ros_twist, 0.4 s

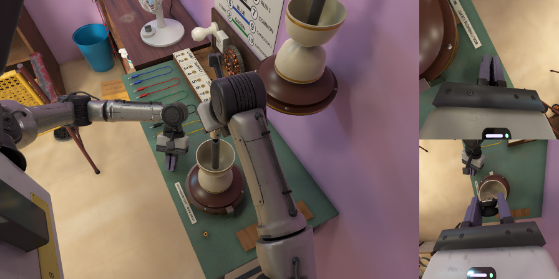R 481 104 368, 0 47 -88, 100 0 0, 31. L 378 226 41, -39 -55 -74, -81 58 0, 5. Base. Camera 308 -250 866, 23 52 -83, 90 -43 -2

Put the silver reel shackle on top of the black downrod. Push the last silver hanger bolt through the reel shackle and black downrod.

right_twist: {linear: {x: 0.001, y: -0.001, z: -0.034}, angular: {x: 0.00, y: 0.00, z: 0.00}}
right_gripper: {position: 0.000}
left_twist: {linear: {x: 0.000, y: 0.000, z: 0.000}, angular: {x: 0.00, y: 0.00, z: 0.00}}
left_gripper: {position: 0.000}
cmd_vel: {linear: {x: 0.000, y: 0.000}, angular: {z: 0.000}}
